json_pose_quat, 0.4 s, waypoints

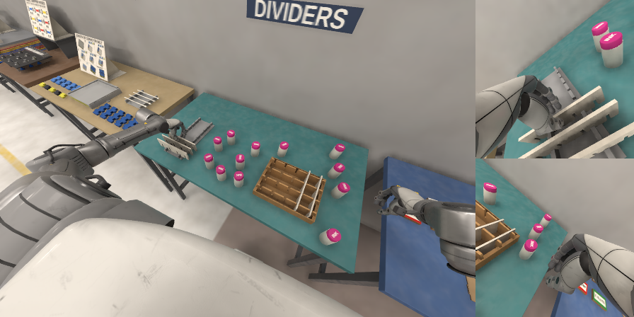R 513 -357 172, 0 0 -100, 100 0 0, 16, tips 16 35 134, 26 67 135, 7 67 135, -11 44 71. L 577 598 68, -1 0 -100, -99 10 0, 18, tips 16 -33 135, 26 -67 136, 7 -67 136, -11 -44 71. Base. Camera 122 31 735, 54 24 -81, 41 -91 0
{"right": {"position": [0.513, -0.357, 0.172], "rotation": [0.001, -0.706, -0.708, -0.001], "gripper": 0.016, "thumb": [0.016, 0.035, 0.134], "index": [0.026, 0.067, 0.135], "middle": [0.007, 0.067, 0.135], "ring": [-0.011, 0.044, 0.071]}, "left": {"position": [0.577, 0.598, 0.068], "rotation": [0.002, 0.671, -0.742, -0.001], "gripper": 0.018, "thumb": [0.016, -0.033, 0.135], "index": [0.026, -0.067, 0.136], "middle": [0.007, -0.067, 0.136], "ring": [-0.011, -0.044, 0.071]}, "base": [0.000, 0.000, 0.000]}

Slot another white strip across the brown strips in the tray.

{"right": {"rotation": [0.001, -0.706, -0.708, -0.002], "index": [0.026, 0.066, 0.135], "ring": [-0.011, 0.043, 0.072]}, "left": {"position": [0.577, 0.599, 0.063], "rotation": [0.001, 0.671, -0.741, -0.002], "gripper": 0.016, "thumb": [0.016, -0.036, 0.135], "index": [0.026, -0.065, 0.136], "middle": [0.007, -0.065, 0.136], "ring": [-0.011, -0.044, 0.070]}}
